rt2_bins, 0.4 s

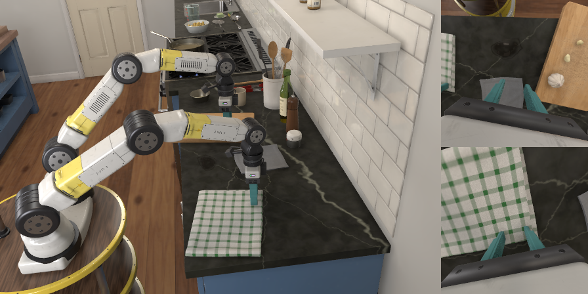R 752 -9 17, 0 0 -100, 19 98 0, 49. L 704 302 138, 0 0 -100, 20 98 0, 49. Camera 582 -1185 939, 5 86 -51, 99 -10 -7

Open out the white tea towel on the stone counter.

0 128 128 128 128 128 128 164 128 128 128 128 128 128 141
